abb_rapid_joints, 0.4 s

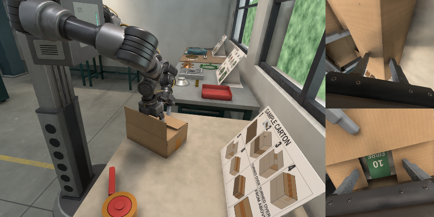R joints 80 15 -117 105 -56 -21 -64, 431 -93 111, 7 11 -99, 86 -51 1, 110. L joints 46 28 -74 87 -44 -1 88, 473 21 105, 0 -75 -66, 64 51 -58, 52. Torso joints 856. Base. Camera 571 -858 589, -11 89 -45, 99 13 2
T_ROB_R: MoveAbsJ [79.5,15.4,-117.3,105.2,-55.9,-21.3,-63.6], vmax, fine, tool0;
T_ROB_R: g_MoveTo 109.6;
T_ROB_L: MoveAbsJ [46.4,27.8,-74.3,86.7,-44.4,-1.0,88.0], vmax, fine, tool0;
T_ROB_L: g_MoveTo 51.6;
Set_torso [856.4];
Set_base [0.0,0.0,0.0];

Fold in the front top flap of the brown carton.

T_ROB_R: MoveAbsJ [88.7,18.2,-112.7,116.9,-62.8,-16.4,-54.1], vmax, fine, tool0;
T_ROB_L: MoveAbsJ [46.4,27.6,-74.6,86.4,-44.5,-1.4,87.8], vmax, fine, tool0;
T_ROB_L: g_MoveTo 51.0;
